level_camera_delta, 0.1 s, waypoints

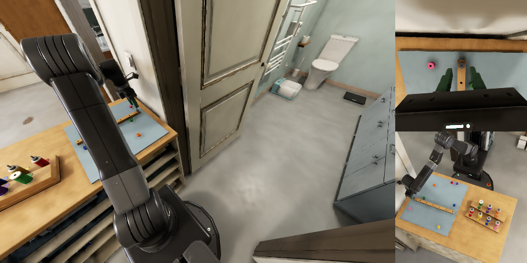R -382 497 665, 8 99 11, 78 1 -62, 38. Base. Head -45 48. Camera 576, 0 75 67, 100 0 0

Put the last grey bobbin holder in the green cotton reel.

R502528504501500500500 B500500500 E502499
